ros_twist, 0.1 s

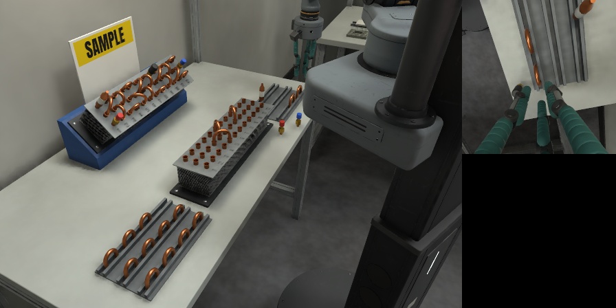R 570 -315 99, -1 1 -100, 57 82 0, 31. Base. Camera -292 692 678, 64 -49 -60, -61 -79 0

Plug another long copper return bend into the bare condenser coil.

twist: {linear: {x: -0.003, y: -0.004, z: -0.034}, angular: {x: 0.00, y: 0.00, z: 0.00}}
gripper: {position: 0.031}
cmd_vel: {linear: {x: 0.000, y: 0.000}, angular: {z: 0.00}}
